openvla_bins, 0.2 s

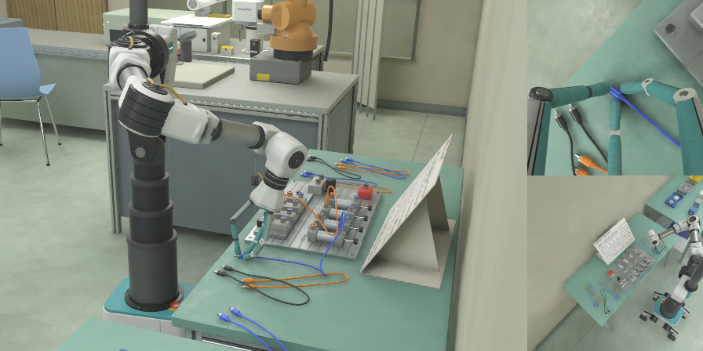R -50 198 1645, -37 87 34, 93 35 11, 15, tips 0 -13 199, 12 7 199, -12 7 199. Base. Camera 787, 3 -93 -36

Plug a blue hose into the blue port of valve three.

126 129 128 128 128 128 22 128 128 128 128 128 128 128 128 128 128 128 128
